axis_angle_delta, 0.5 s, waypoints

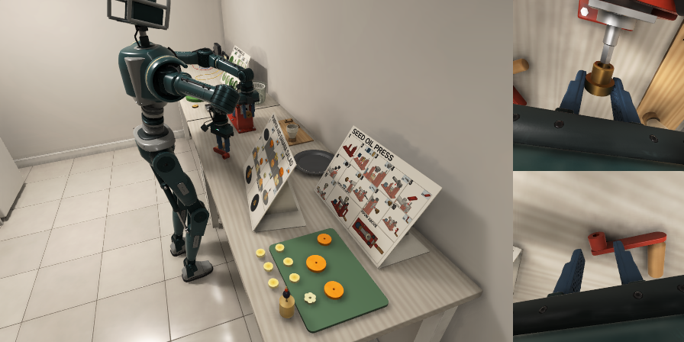R 230 -260 60, 0 0 -100, -31 95 0, 40. L 443 -128 127, 0 -1 -100, 98 -21 0, 33. Base. Camera -249 -1486 785, 39 74 -55, 87 -50 -5

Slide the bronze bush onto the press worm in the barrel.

right position: 0.0 0.0 0.0
left position: 0.2 0.7 0.1; gripper: 2.6
base: 0.0 0.0 0.0
